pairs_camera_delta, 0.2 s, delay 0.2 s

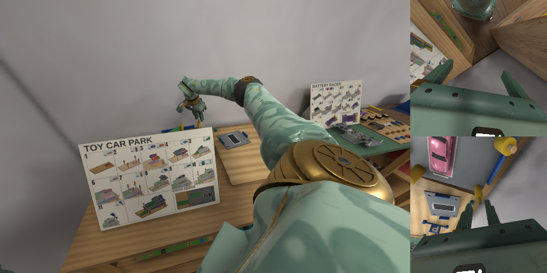R -33 -105 773, 20 56 80, -79 -39 47, 28. L -320 234 155, 1 78 62, -58 51 -63, 110. Base. Head -54 39. Camera 543, 0 -78 -62

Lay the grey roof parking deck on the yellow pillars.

R: position x=+29 y=-14 z=-25 rotation rx=-3.1 ry=+19.0 rz=+18.4 grip=-10 | L: position x=+0 y=+0 z=+0 | base forward=+0 left=+0 turn_left=+0.0
